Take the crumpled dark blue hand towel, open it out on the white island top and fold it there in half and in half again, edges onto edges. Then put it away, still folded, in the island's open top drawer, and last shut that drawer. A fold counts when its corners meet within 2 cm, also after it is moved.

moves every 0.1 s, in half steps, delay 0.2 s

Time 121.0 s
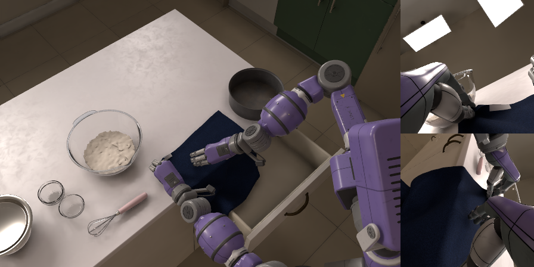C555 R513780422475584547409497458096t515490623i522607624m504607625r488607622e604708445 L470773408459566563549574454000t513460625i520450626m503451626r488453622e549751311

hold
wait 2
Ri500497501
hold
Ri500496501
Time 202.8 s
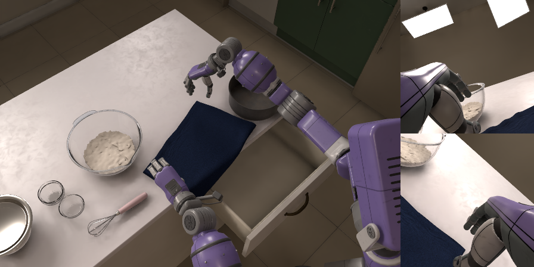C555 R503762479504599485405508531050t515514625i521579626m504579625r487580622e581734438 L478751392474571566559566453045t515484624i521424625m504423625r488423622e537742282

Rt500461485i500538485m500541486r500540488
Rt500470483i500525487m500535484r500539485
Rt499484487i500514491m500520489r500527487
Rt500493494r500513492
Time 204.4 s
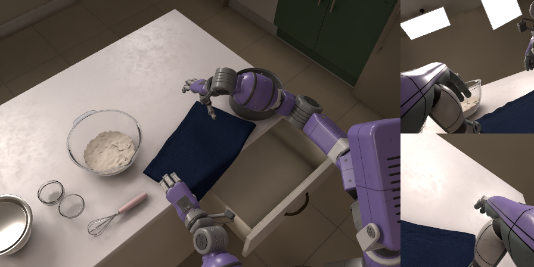C555 R503764464500600496441503581096t515464606i521630607m504630608r487631604e588743440 L487754380476571566557566450045t515484624i521424625m504423625r488423622e538748266

R500516446503554499500 L526516479499506502500
R501520444501552498500e457512470 L524516483497506501500
R502520446500546500500e468478488 L523516486497506501500
R502516454500540500500e480440504 L518514489499506502500
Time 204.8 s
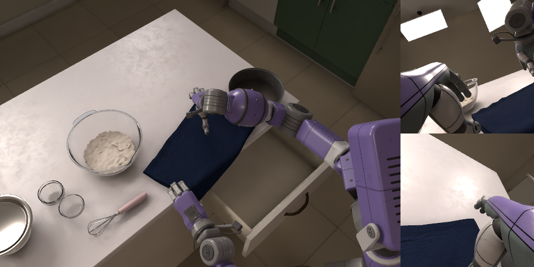C555 R503766453500600500475500597096t515464606i521630607m504630608r487631604e580747435 L493757374478571567554566448045t515484624i521424625m504423625r488423622e540751259

R504516459498540499500e481422507 L518514489499506502500
R505520458498544499500e475418498 L521518488499506502500
R504524453498546499500e467430485 L523522488499506502500e511520485
R504524449498550499500e460440473 L524520489499506502500e515524486
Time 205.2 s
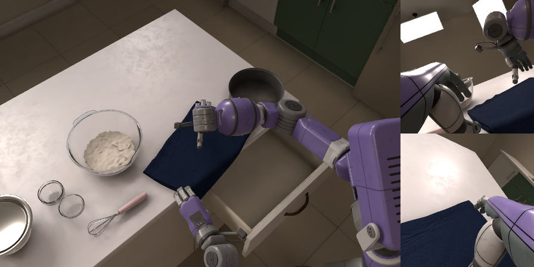C555 R503770443500600500506500600096t515464606i521630607m504630608r487631604e574737434 L497760372479571567551567445045t515484624i521424625m504423625r488423622e542752255

R506524449499550497500e458452466 L523518488499506502500e513520485
R504514468501534498500e474472477 L515512492
Re490492491
hold
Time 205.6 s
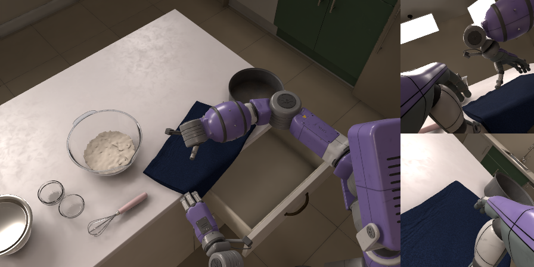C555 R504774433500600500539500592096t515464606i521630607m504630608r487631604e567725429 L502764369481571568548567443045t515484624i521424625m504423625r488423622e544756252

L499498502
hold
hold
R500510500
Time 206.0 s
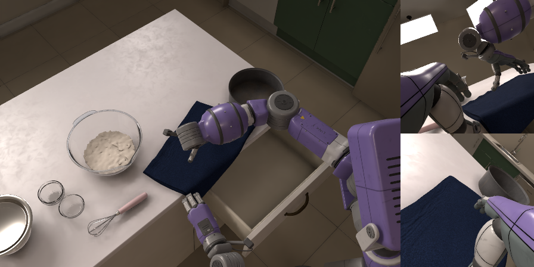C555 R505775431500600500545500589096t515464606i521630607m504630608r487631604e565724428 L503765369481571568547567443045t515484624i521424625m504423625r488423622e545757251

R500518500e502500501
R500524500e497494497
R500522500e497494497
R500522500502500501500
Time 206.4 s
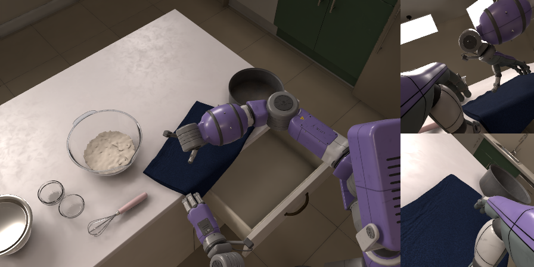C555 R505777431500600500544500590096t515464606i521630607m504630608r487631604e565724428 L503765369481571568547567443045t515484624i521424625m504423625r488423622e544757251

R502526501
R500522500
R500520500
R500514500
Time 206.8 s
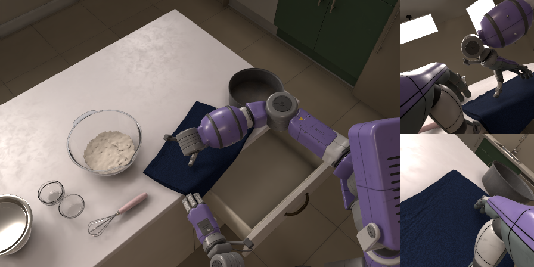C555 R505782431500600501544499590096t515464606i521630607m504630608r487631604e565724427 L503765369481571568547567443045t515484624i521424625m504423625r488423622e545756252

R498506499501498498500
R484506503501494498500
R470506507500488500500
R462506509500486500500
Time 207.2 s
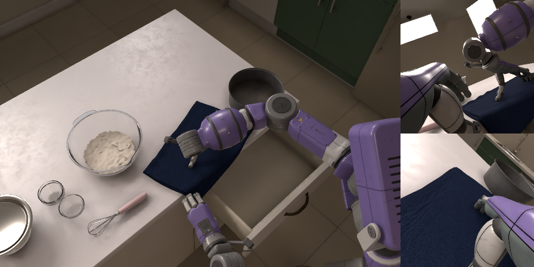C555 R505784431501600501544499590096t515463606i521630607m504631608r487631604e564725427 L503765369481571568547567443045t515484624i521424625m504423625r488423622e545756252

R462504509500484500500t502500500m501499501
R463504509500480500500
R467504511502474501500
R470506514502470501500t502500500
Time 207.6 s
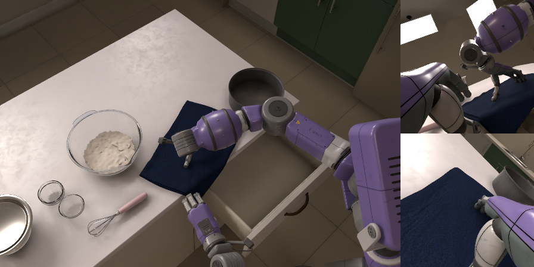C555 R498784433501600501536499593096t514463606i521630607m503631608r487631604e561726424 L503765369481571568547567443045t515484624i521424625m504423625r488423622e545756252

R475506513500470500500t502501501i501499500
R481504513500472500500t503501501m502499501
R488504513500470500500
R494506513500470500500
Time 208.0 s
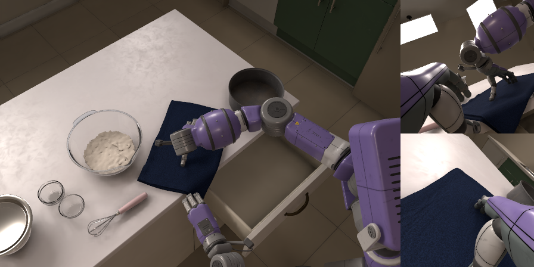C555 R492784435501600501518499598096t515463605i521630607m503630608r487631604e561725424 L503765369481571568547567443045t515484624i521424625m504423625r488423622e545756252

R498506514500470500500
R500506515500470500500t499502502i500500501
R503506516500470500500t498502502
R507504517500470500500t497502502m501500501
